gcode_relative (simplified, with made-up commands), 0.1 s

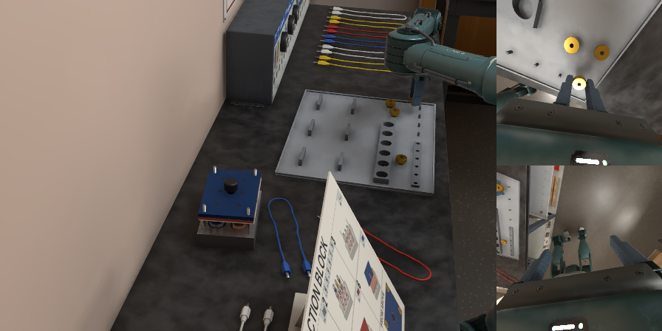R 382 -165 327, 0 0 -100, 0 -100 0, 110. L 572 121 45, 0 0 -100, 95 -31 0, 25. Base. Camera -882 1143 889, 79 -31 -52, -35 -94 2

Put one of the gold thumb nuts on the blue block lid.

T2 G91 G1 X-6.1 Y14.0 Z13.4 A-0.1 B-0.4 C1.8 S18.5
